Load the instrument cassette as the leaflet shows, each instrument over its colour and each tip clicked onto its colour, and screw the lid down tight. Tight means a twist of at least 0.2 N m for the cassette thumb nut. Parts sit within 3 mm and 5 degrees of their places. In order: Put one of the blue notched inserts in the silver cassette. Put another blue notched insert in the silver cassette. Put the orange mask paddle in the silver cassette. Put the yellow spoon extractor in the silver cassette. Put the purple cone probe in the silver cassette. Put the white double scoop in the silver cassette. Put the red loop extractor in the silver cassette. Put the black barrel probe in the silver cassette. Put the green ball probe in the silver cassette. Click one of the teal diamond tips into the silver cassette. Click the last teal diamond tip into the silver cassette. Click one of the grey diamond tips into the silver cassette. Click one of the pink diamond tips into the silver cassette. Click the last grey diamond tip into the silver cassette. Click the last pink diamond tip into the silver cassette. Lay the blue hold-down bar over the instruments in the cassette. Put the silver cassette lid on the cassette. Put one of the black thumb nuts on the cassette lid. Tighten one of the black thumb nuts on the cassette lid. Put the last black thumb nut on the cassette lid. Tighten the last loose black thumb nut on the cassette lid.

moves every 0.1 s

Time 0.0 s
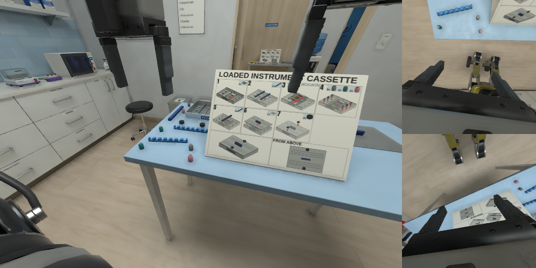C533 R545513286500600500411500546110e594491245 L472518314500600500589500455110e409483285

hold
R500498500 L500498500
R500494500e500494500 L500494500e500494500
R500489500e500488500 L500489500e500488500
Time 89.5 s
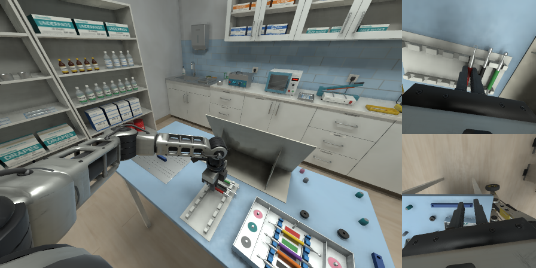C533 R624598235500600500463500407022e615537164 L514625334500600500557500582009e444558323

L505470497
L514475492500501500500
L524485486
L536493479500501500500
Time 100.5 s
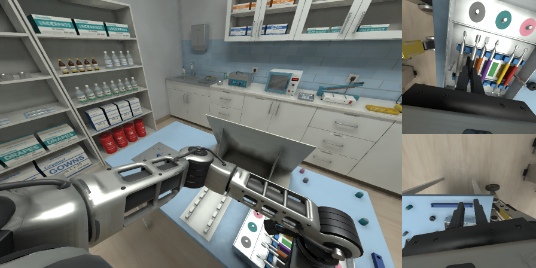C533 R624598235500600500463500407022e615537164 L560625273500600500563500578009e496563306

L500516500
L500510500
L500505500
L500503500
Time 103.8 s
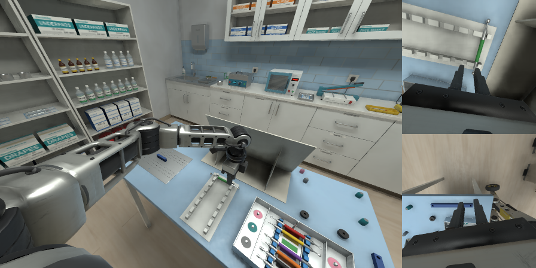C533 R624599235500600500463500407022e615537163 L531617338500600500558501581024e461553324

L488511525501499500500
L493512515
L497509507
L500505502
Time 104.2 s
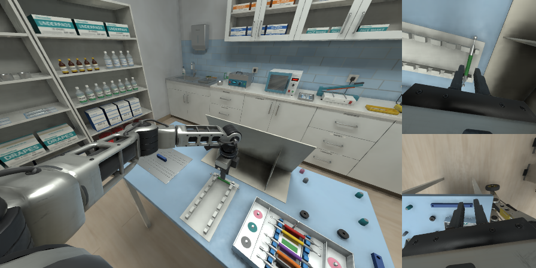C533 R624599235500600500463500407022e615537164 L527622346500600500557500582024e459554324

hold
hold
L500507499
L499513498
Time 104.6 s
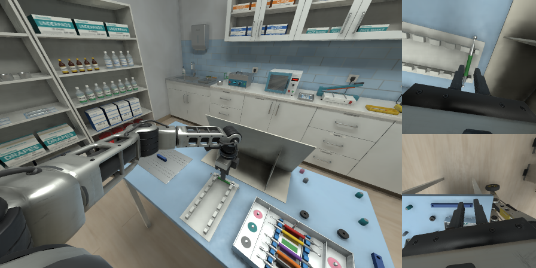C533 R624599235500600500463500407022e615537164 L527623346500600500557500582024e460555324

L499516498
L500514499
L500510500
L500507500
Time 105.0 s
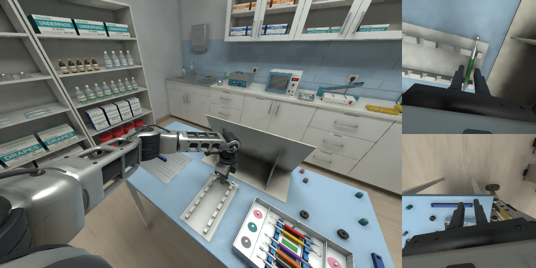C533 R624599235500600500463500407022e615537164 L527629346500600500557500582024e460558323

L500505500
L500503500
hold
hold
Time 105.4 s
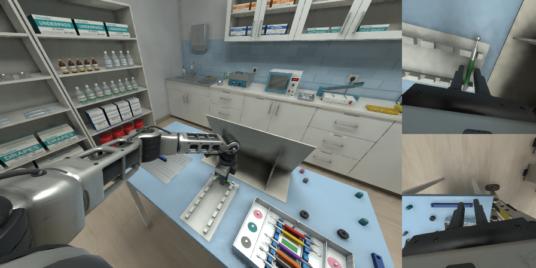C533 R624599235500600500463500407022e615537164 L527630346500600500557500582024e461558323

L500500500500500500483
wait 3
L500500500500500500497
hold
hold
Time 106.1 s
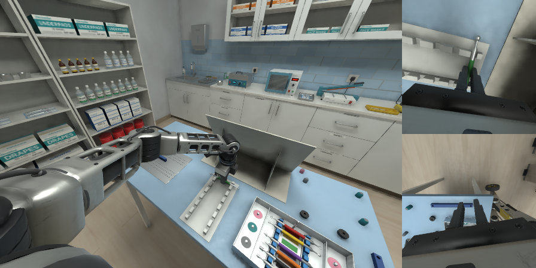C533 R624599235500600500463500407022e615537164 L527630346500600500557500582009e461558323

L500491500
L500481500
L502473498
L505470494
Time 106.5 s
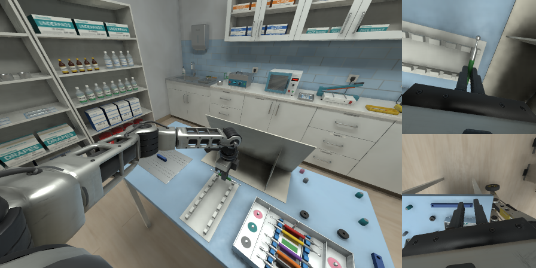C533 R624599235500600500463500407022e615537164 L528622345500600501557500582009e460555324

L511476486
L518485477499501500500
L526493465
L533497457500502500500
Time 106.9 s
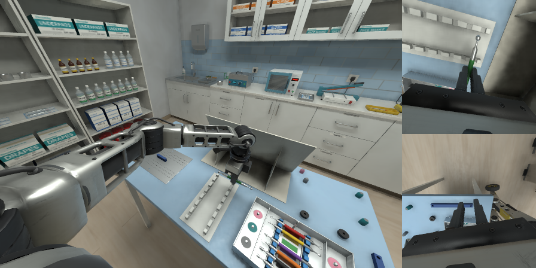C533 R624599235500600500463500407022e615537163 L537616333500600500558500581009e464553324

L536500452
L537500451500502500500
L537500450
L537500450500502500500
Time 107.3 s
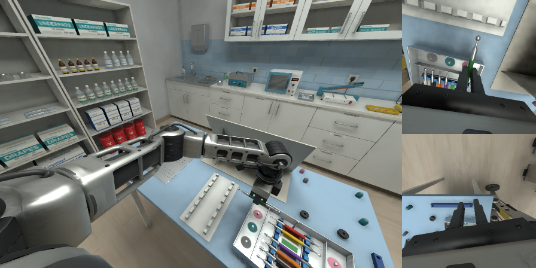C533 R624599235500600500463500407022e615537164 L553616311500600500561500580009e479554319

L537500451
L535501454500501499500
L530503461500501499500
L524505468500501500500
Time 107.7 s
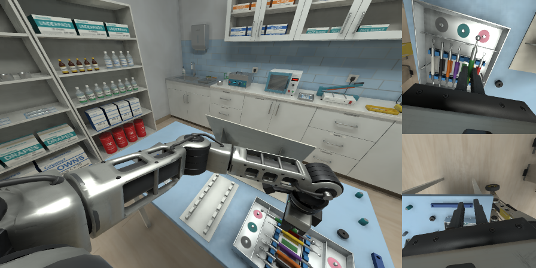C533 R624599235500600500463500407022e615537164 L567617293500600500562500578009e495556310

L517507477500501500500
L511508485
L506506493
L502504497
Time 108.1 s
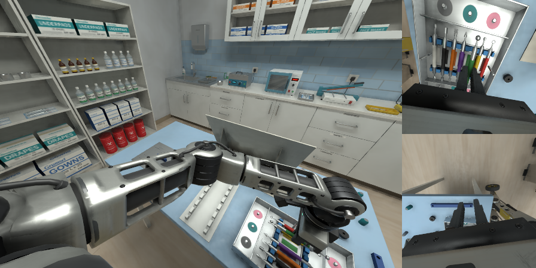C533 R624599235500600500463500407022e615537164 L571620287500600500563500578009e501557304

hold
L500501500
hold
hold
L500508500
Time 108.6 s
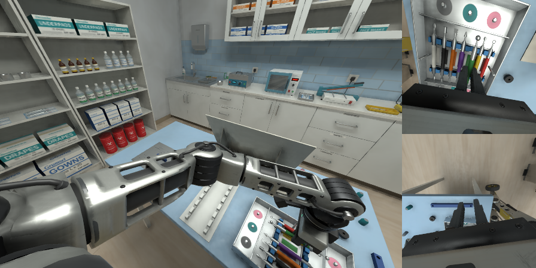C533 R624599235500600500463500407022e615537164 L571620287500600500563500578009e501557304

L500517500
L500520500
L500519500
L499515500500501500500
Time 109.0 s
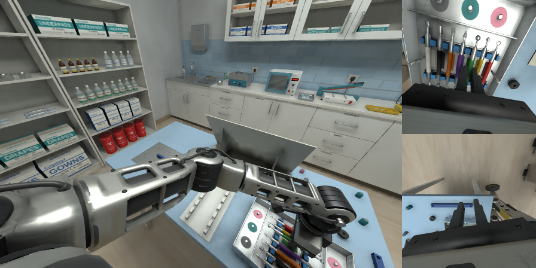C533 R624599235500600500463500407022e615537164 L571628287500600500563500578009e501561302

L500510500
L500506500
L500503500
hold
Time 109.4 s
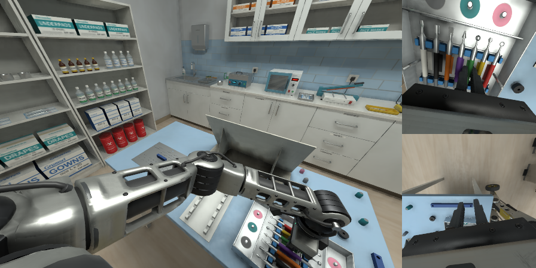C533 R624599235500600500463500407022e615537164 L571631287500600500563500577009e502562301

L500502500
hold
hold
L500500500
hold
hold
hold
L500500500500500500505
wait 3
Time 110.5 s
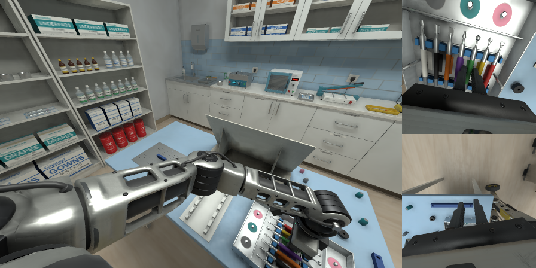C533 R624599235500600500463500407022e615537164 L571631287500600500563500577014e502562301

R501501503500498500514
R503502509500494499500
R506504519499487498500 L500497500
R511506531499480496500 L500490500
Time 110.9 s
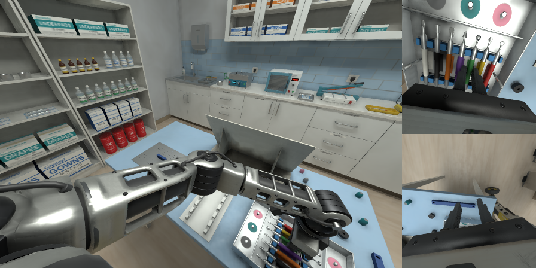C533 R626600241502600499476500403036e618536168 L571630287500600500563500577014e502562301

R514508541499474495500 L499480500
R516510548500469494500 L496471499500499500500
R518510552501466493500 L490469495
R518510554502465493500e508495547 L479478489499498500500
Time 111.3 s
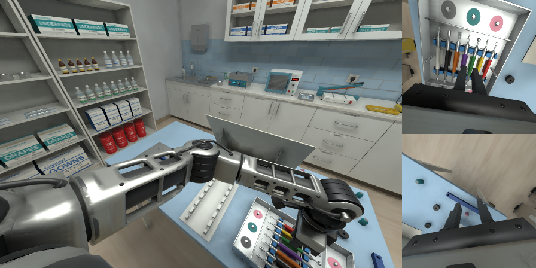C533 R633604262511599502523500403036e624533188 L568618285500600500562500578014e499557305

R518509555503465493500e505496545 L467488483499497500500
R518509556504465493500e502499543 L453496479500495500500
R517511555505465493500e500504541 L443500479500494501500
R516513555506466494500e498507539 L438501484500493501500
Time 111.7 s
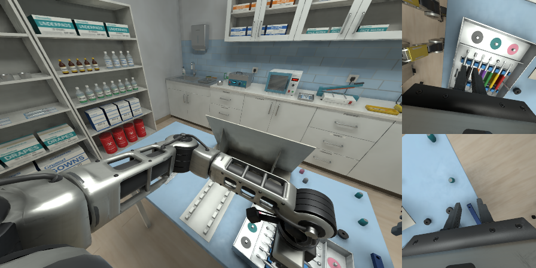C533 R640610286516598515569500427036e625534207 L547616277501600500556499583014e487559314

R515517550505469495500e495510537 L436501492500492501500
R513522541505474496500 L435501502499492501500
R509524530504481498500 L436501511499491501500
R505522518503489499500 L438501519499490501500
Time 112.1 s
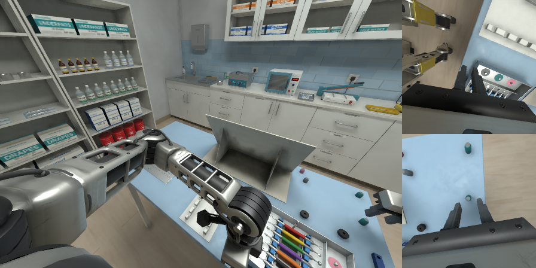C533 R645618302512596525589500455036e623539222 L519616279501600500545500589014e464559322

R503518508502495499500 L439501526500491501500
R502511503 L441500530500491501500
R501505500 L444497532500491501500
L447490536500491501500
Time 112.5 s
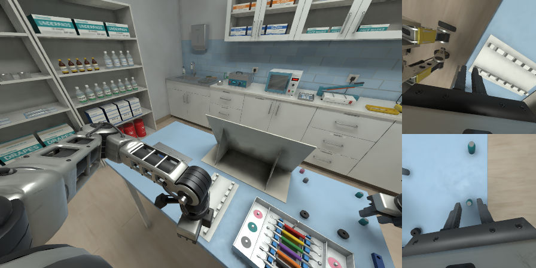C533 R645623303512596527591500458036e622542224 L494615293500600500532500595014e432554321

R500501499500500500500 L452480538500491501500
L461470539500492500500
L471461540500493500500
L481454540500495501500
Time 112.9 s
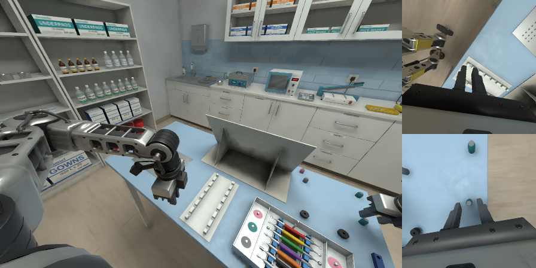C533 R645623303512596527591500458036e622542224 L479600310501600500521500598014e407542312

L489450538500496501500
L494447536500497501500
Re500500500 L497446535500497501500e505482505
L498447535500497500500
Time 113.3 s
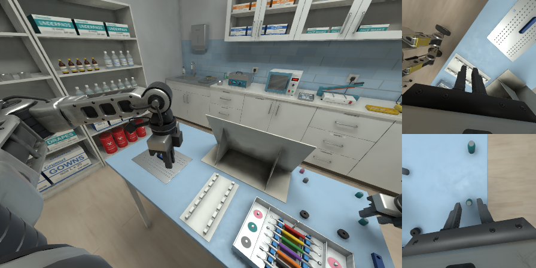C533 R645623303512596527591500458036e622542224 L476577326500600500516500599014e405534311

L498451533500497500500
L497458528500498501500
L498465522500498501500
L499474517
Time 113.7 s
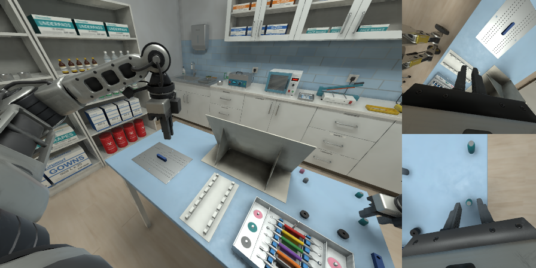C533 R645623303512596527591500458036e622542224 L475559337500600499513501599014e410529314

L499483511
L499491507e503492501
L500496503
hold
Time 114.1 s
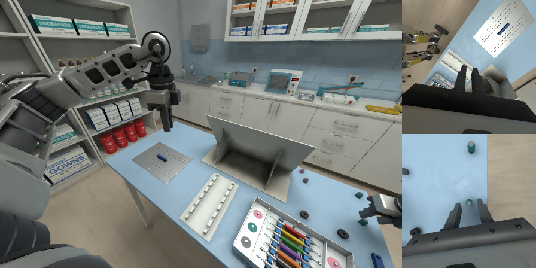C533 R645623303512596527591500458036e622542224 L475556339500600500513500599014e412526315

hold
R500506501 L500500501
R499512501500499500500
R499515501
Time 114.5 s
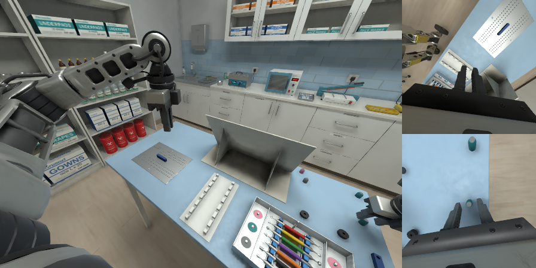C533 R645627304512596527591500458036e621544225 L475556339500600500513500599014e412526315

R500513501
R500510500
R500506500
R500504500
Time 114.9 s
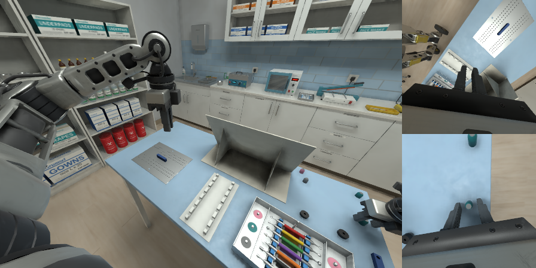C533 R645630304512596527591500458036e620546227 L475556340500600500513500599014e412526315

R500503500
hold
hold
R500500500500500500474
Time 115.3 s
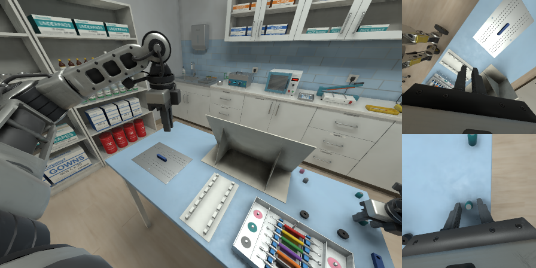C533 R645631304512596527591500458036e620547227 L475556339500600500513500599014e412526315

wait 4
R500500500500500500493
hold
hold
R500492500
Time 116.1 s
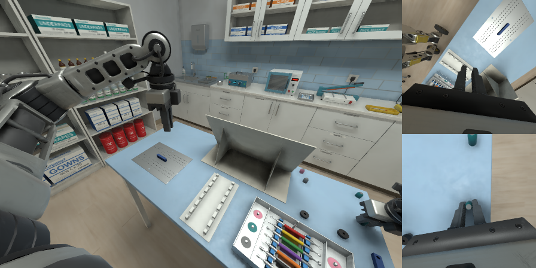C533 R645631304512596527591500458017e620547227 L475556339500600500513500599014e412526315

R500482500
R498471498500499500500
R495466497500497500500
R488469492500492500500
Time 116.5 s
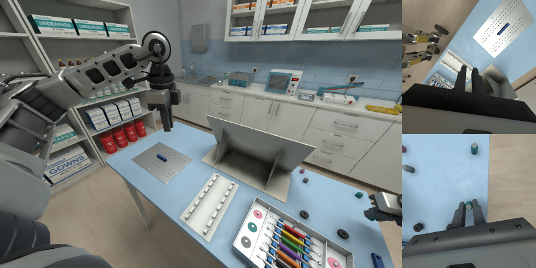C533 R643618303511595528592500462017e622541223 L475556340500600500513500599014e412526315

R478478486500485500500
R468488479500478500500
R459495473500473500500e506492469
R454499469500469501500
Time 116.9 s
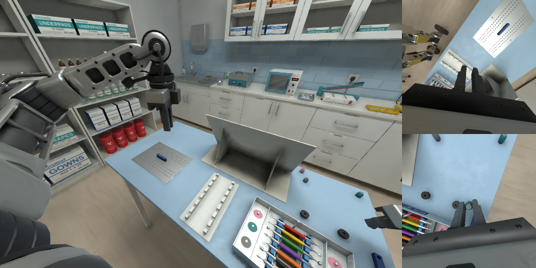C533 R628613293502595530600499496017e625536210 L475555339500600500513500599014e412526315

R451500468499467501500
R450500467499467501500
R450500466500467500500
R452501467500467500500
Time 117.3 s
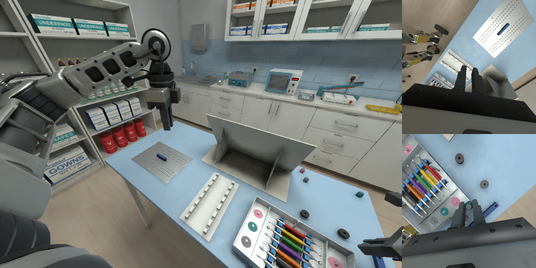C533 R607612278488595527590499543017e625536197 L475555340500600500513500599014e412526315

R455502469499469501500
R461504473499473501500e499499491
R468506478499478501500
R477508484500485500500
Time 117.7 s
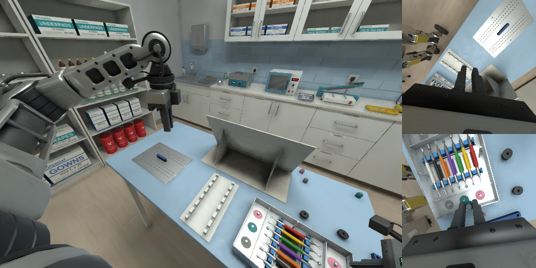C533 R591615267478596520568500573017e625537193 L475556340500600500513500599014e412526315

R485509489500490500500
R493507494
R497505498
R499502500500499500500
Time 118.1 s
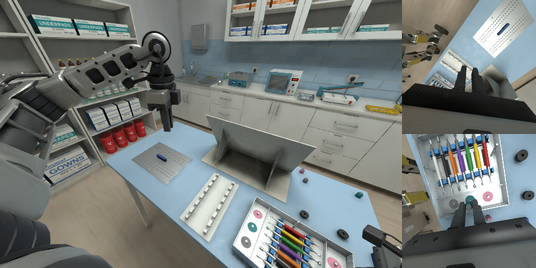C533 R588618265477595519563500578017e625538192 L475556339500600500513500599014e412526315

hold
hold
R500508501
R500517501500501500500
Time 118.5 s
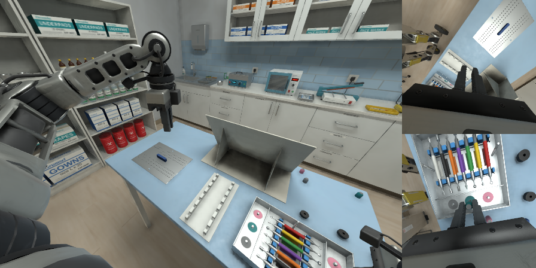C533 R588620266477596519563500578017e625538193 L475556340500600500513500599014e412526315

R500522500
R500521500
R500515500
R500510500
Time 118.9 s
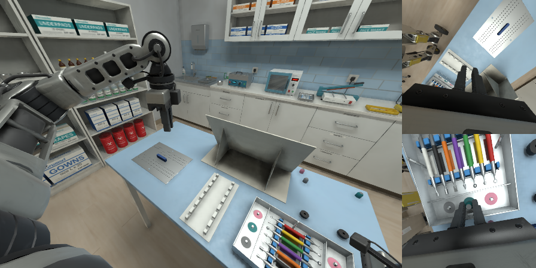C533 R588628266477596519563500578017e625541196 L475556339500600500513500599014e412526315

R500506500
R500503500
R501502500
hold
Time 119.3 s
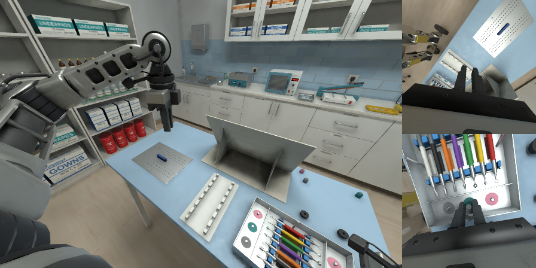C533 R588629266477595519563500578017e625541197 L475556340500600500513500599014e412526315

hold
R501504500
R501507500
R501508500
